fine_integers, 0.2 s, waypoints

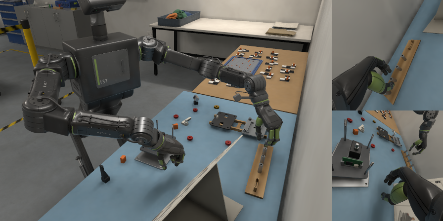R 512 -15 63, 0 0 -100, 10 99 0, 30, tips 15 25 125, 24 70 125, 7 70 126, -10 40 66, -21 39 60. L 654 338 84, 0 -1 -100, -99 16 0, 27, tips 15 -26 125, 24 -68 125, 6 -68 125, -10 -40 66, -21 -39 59. Base. Camera 1047 -435 673, -69 53 -50, 61 79 -2
51249,-1537,6308,-1582,-31341,-61,2979,1459,2485,12481,2378,6961,12544,652,6966,12570,-976,4030,6581,-2144,3928,5952,65413,33796,8405,20250,-23896,80,2701,1526,-2611,12463,2385,-6796,12514,645,-6827,12546,-975,-4035,6568,-2142,-3912,5939,0,0,0

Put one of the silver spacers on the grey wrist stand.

51467,-1557,5767,-1691,-31392,-11,3002,1471,2460,12484,2377,6968,12542,637,7004,12561,-980,4048,6564,-2134,3930,5900,66274,34707,7864,20712,-23541,66,2726,1543,-2618,12464,2386,-6790,12516,646,-6867,12551,-977,-4038,6578,-2121,-3912,5944,8,16,0
